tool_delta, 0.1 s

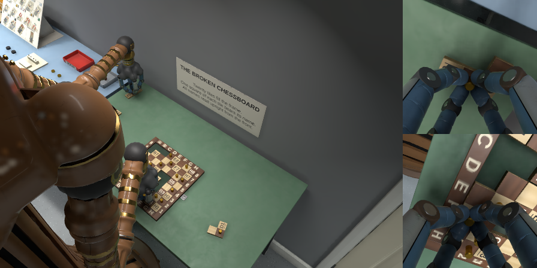R -195 1163 640, 0 100 0, 84 0 54, 7, tips 0 -14 178, 13 0 178, -1 13 178, -14 0 178. L -330 1171 1281, 0 100 0, -47 0 88, 12, tips 0 16 179, 16 0 179, 0 -16 180, -15 0 180. Base. Camera 1202, 2 77 64, 100 -3 0

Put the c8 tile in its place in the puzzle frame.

R499501505500500500493t500510494i485499491m500486492r516499491 L500499501500500500488t500498500i495500498m500505498r506500498 B500500500
